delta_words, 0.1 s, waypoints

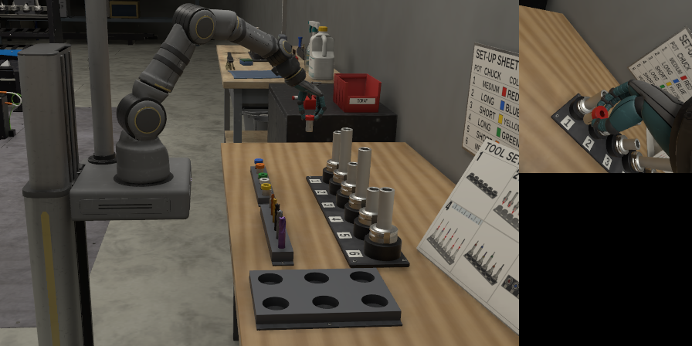R 158 401 1836, -1 100 -1, 99 1 16, 21, tips 13 21 105, 21 53 105, 6 55 105. Base. Camera 616, 1 30 95, 100 -2 0

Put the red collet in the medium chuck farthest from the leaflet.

R right 70 up 15 away 5 cw 2 close 14t502512497i499494498m500495498
